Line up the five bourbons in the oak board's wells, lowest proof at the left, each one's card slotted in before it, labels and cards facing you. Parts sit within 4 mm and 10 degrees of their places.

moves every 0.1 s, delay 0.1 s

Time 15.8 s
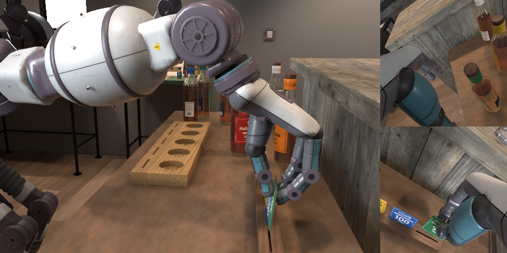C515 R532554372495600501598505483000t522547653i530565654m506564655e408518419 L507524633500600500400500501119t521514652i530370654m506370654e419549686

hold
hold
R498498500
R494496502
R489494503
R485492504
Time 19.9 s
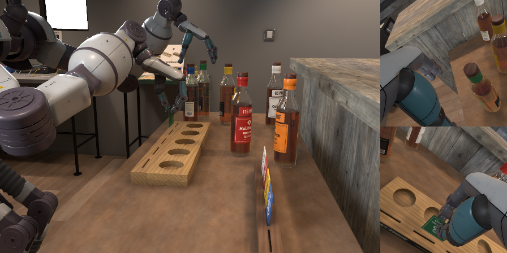C515 R484556525504600498599496490000t522547653i530565654m505564654e411543429 L507524633500600500400500501119t521514652i530370654m506370654e419549686

R499508502
R500505500
R500502500500500499500
hold
hold
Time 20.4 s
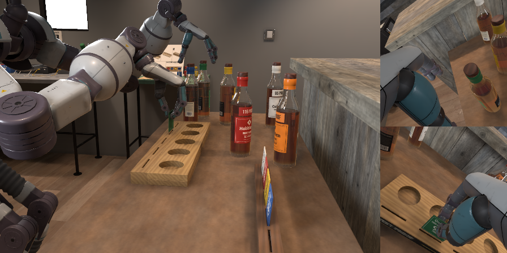C515 R484559526504600498599496490000t522547653i530565654m505564654e411545430 L507524633500600500400500501119t521514652i530370654m506370654e419549686

R499501500500499500500
R499502500
R499502500501498499500
R499503500
R499503499
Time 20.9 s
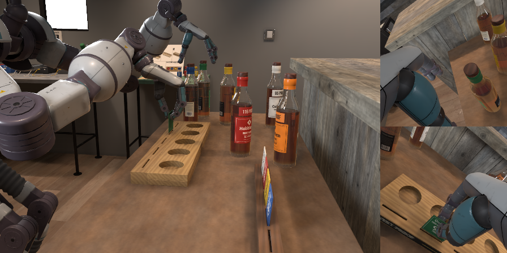C515 R484560526505600499599495492000t522547653i530565654m505564654e410546429 L507524633500600500400500501119t521514652i530370654m506370654e419549686

R499503500
R500503500
R500504500
R500504500
R499504500
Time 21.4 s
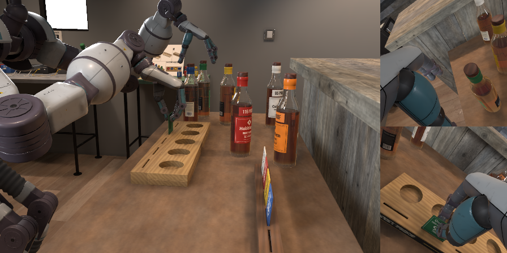C515 R484562526506600499600494492000t522547653i530565654m505564654e409547429 L507524633500600500400500501119t521514652i530370654m506370654e419549686

R499503500
R499503500
R500503500
R500503500t500512496
hold
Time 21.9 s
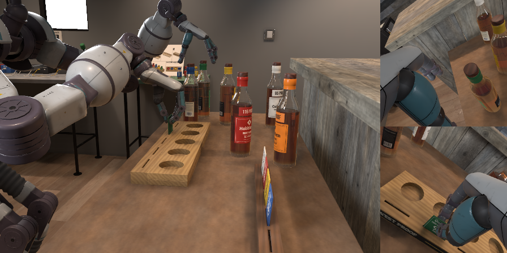C515 R483563526506600499600494492000t522547653i530565654m505564654e408548429 L507524633500600500400500501119t521514652i530370654m506370654e419549686

hold
hold
Rt500506498i500497499m500497499
Rt501500500i500499500m500499500
Rt500499500i500501500m500501500
hold
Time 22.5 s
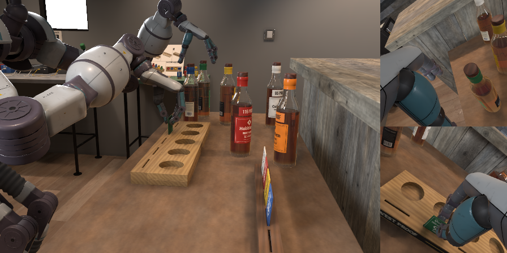C515 R483564526506600499600494492000t522546653i530566654m505564655e408548429 L507524633500600500400500501119t521514652i530370654m506370654e419549686

Rt500499500i500501500m500502500
Ri500502500
Rt500495500i500506500m500505500
Rt500491500i500510500m500512500
Rt500488500i500512500m500515500
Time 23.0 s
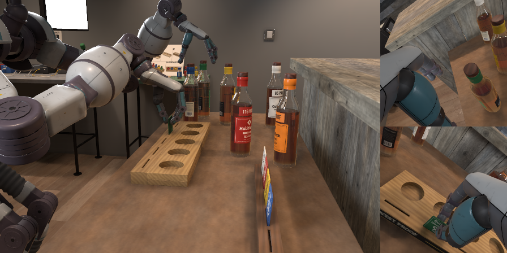C515 R483564526506600499600494492006t522543653i530570654m505568655e408548429 L507524633500600500400500501119t521514652i530370654m506370654e419549686

Rt500490500i500511500m500513500
hold
Rt500499500
hold
hold
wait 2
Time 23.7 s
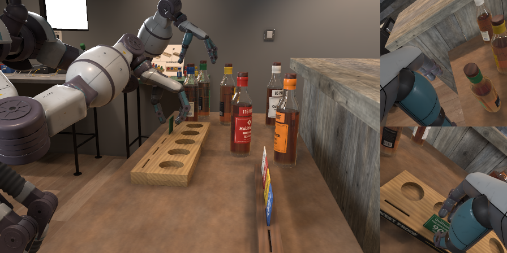C515 R483564526506600499600494492030t522533653i530583654m505583655e408548429 L507524633500600500400500501119t521514652i530370654m506370654e419549686

R500497499
R500493499
R500489500
R500485500e505491500
R501479500
R502475498
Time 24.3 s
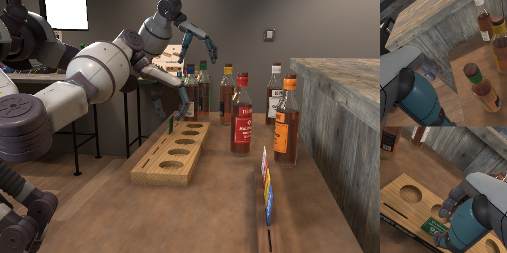C515 R483559526506600499600494492030t522533653i530583654m505583655e409546429 L507524633500600500400500501119t521514652i530370654m506370654e419549686

R506476489
R510480478
R515489465
R518497457501500501500e478489476
R520500452
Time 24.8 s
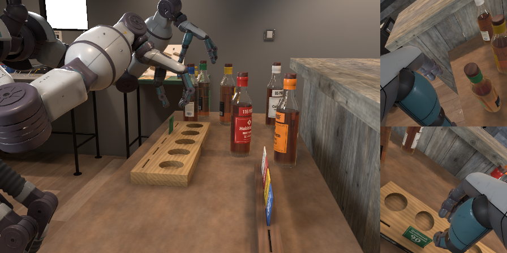C515 R487549517506600499600494492030t522533653i530583654m505583655e408540425 L507524633500600500400500501119t521514652i530370654m506370654e419549686

R521499452
R520500453500500500500
R520500453
R521500453500501500500e483490485
R521501454500501501500
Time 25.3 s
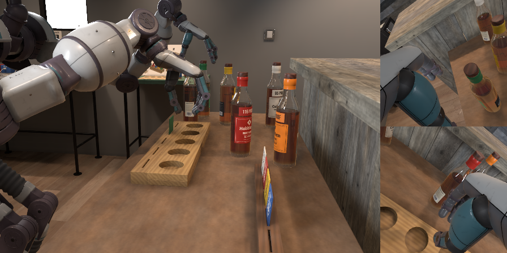C515 R498549492504600500600496492030t522533653i530583654m505583655e396535414 L507524633500600500400500501119t521514652i530370654m506370654e419549686

R521500454
R520500454
R519500453500500500500
R519501453
R520502453e493493495
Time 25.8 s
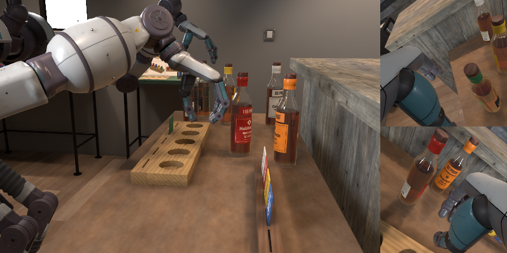C515 R508549467502600500600498492030t522533653i530583654m505583655e390532409 L507524633500600500400500501119t521514652i530370654m506370654e419550686

R521502453500501500500
R521501453
R521502454500500500500
R521502453
R521501453
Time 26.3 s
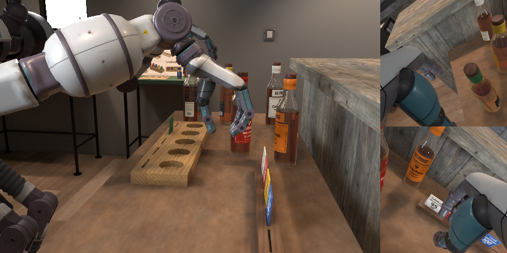C515 R519550442501600500600499491030t522533653i530583654m505583655e389530408 L507524633500600500400500501119t521514652i530370654m506370654e419549686

R521500453499501500500e510494504
R520500455
R518501459
R517504465500500500500
R516508475
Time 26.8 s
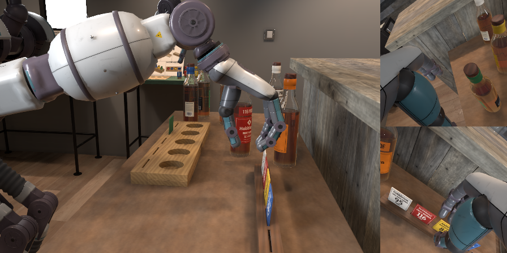C515 R530550417500600501600500491030t522533653i530583654m505583655e395528411 L507524633500600500400500501119t521514652i530370654m506370654e419549686

R515513484
R513516492
R510514497
R507510500
R503507500
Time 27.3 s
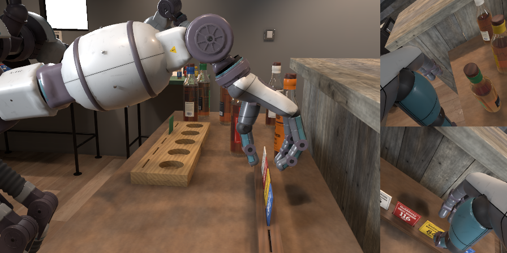C515 R537557409500600501600500491030t522533653i530583654m505583655e401529416 L507524633500600500400500501119t521514652i530370654m506370654e419549686

R501503500
R501501500
hold
hold
R500502501
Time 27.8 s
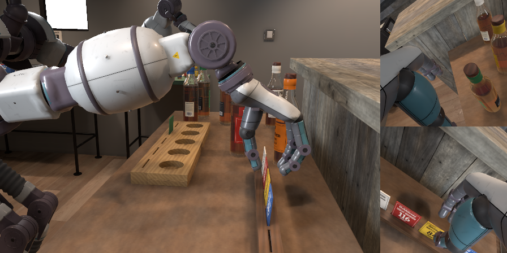C515 R538559409500600501600500491030t522533653i530583654m505583655e402529416 L507524633500600500400500501119t521514652i530370654m506370654e419549686

R499505500t500503500m501499500
R499509500t500507499i500497499m501497499
R500511499t500503500i500499500m500497500
R500512500t500499500i500501500m500499500
R500512500t500502500i500499500m500499500
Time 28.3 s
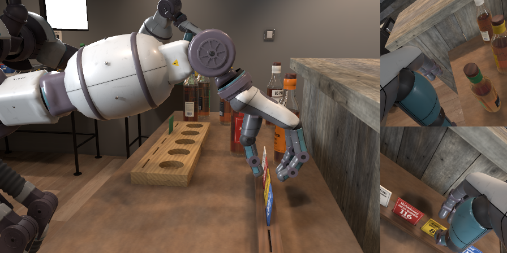C515 R538562409500600501600500491024t522537653i530582654m506581654e401531416 L507524633500600500400500501119t521514652i530370654m506370654e419549686

R500510500t500500501i500500501m500499500
R500507500i500497500
Ri500502500m500500501
Rt500505499i500497500m500498500
Rt500502500i500500501
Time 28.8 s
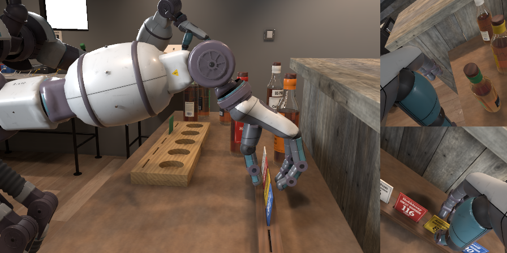C515 R538566409500600501600500491024t522537654i530581654m506580655e400533416 L507524633500600500400500501119t521514652i530370654m506370654e419549686

Rt500505500i500497501m500495500
Ri500495500m500495500
Rt500504500i500494500m500495500
Rt499505500i500493500m500494500
Rt499505500i500494500m500495500
